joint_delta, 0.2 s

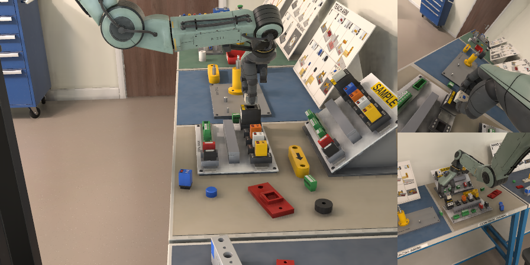R joints -10 28 67 37 -92 -85, 601 216 104, 0 -1 -100, -13 99 -1, 22, tips 19 35 148, 30 76 149, 9 76 149, -13 51 68. Torso joints 834. Base. Camera 604 -1085 595, -11 90 -42, 99 11 -3

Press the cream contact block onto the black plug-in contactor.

R500499501501501500485t503530489i498485495m499486494r500499500 B500500500
